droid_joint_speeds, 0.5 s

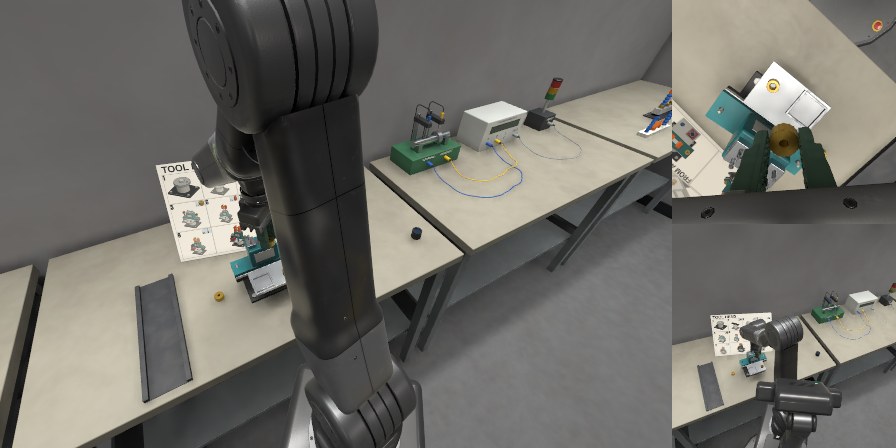R joints -46 22 100 0 57 -34, 378 240 229, 0 1 -100, -99 16 0, 24. Torso joints 539. Base. Camera -87 13 736, 72 10 -68, 14 -99 0

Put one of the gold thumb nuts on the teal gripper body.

[0.29, 0.38, -0.21, 0.01, -0.18, -0.33, 1.00, 0.000, 0.000, 0.000, 0.000]
